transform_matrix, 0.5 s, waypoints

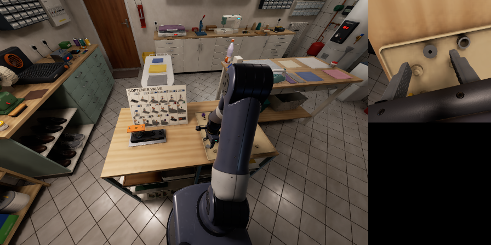R 421 -83 67, -1 1 -100, 100 8 -1, 62. Base. Head -8 49. Camera 19 141 754, 65 -10 -75, -15 -99 0
matrix: -0.079 0.997 -0.010 0.421 0.997 0.079 0.005 -0.083 0.006 -0.010 -1.000 0.067; gripper: 0.062
base: 0.000 0.000 0.000
head: -0.146 0.850

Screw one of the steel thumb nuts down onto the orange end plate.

matrix: -0.079 0.997 -0.009 0.422 0.997 0.079 0.000 -0.083 0.001 -0.009 -1.000 0.059
head: -0.148 0.850
